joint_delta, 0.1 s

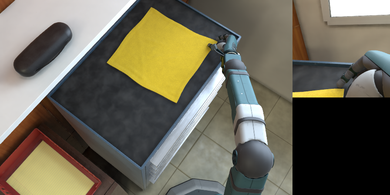R joints 57 26 93 5 58, 474 -566 14, 69 -12 -71, -16 -99 1, 16, tips 16 25 125, 16 69 125, 6 43 75. Torso joints 480. Camera 295 120 1081, 22 -28 -93, -80 -61 -1

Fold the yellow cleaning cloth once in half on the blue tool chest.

R499498506496499494t499505499i500496500m500500500
